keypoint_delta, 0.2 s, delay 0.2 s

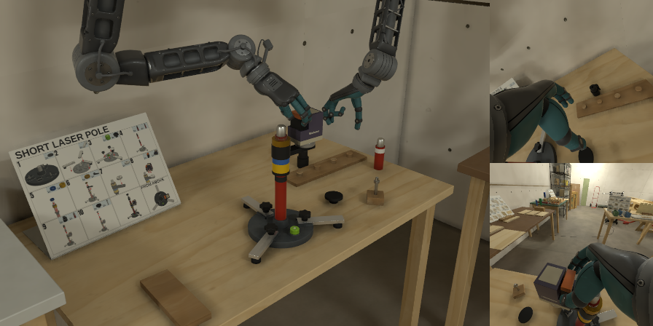R 125 476 1298, 40 88 27, 56 0 -83, 52, tips 15 13 124, 24 81 126, 6 81 125, -10 40 66. L 286 575 1501, 0 100 0, 80 0 -60, 74, tips 15 -2 125, 24 -92 126, 6 -92 125, -10 -40 66. Base. Camera 805, -1 42 91, 100 2 0

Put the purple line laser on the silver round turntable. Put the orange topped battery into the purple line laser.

R502494500501502495494502507t500505500i500495500m500495500r500500500 L500500500504500497497500503t500500500i500499500m500500500r500500499 B500500500
